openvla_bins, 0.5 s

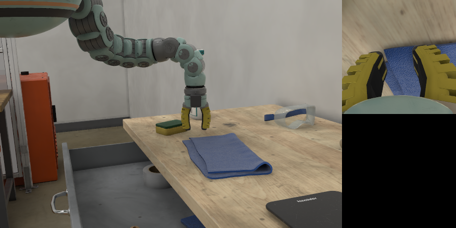R 79 36 1197, 3 98 20, 100 -2 -5, 34. Camera 1233, -3 -98 -21

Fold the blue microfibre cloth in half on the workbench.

129 149 134 129 128 128 94
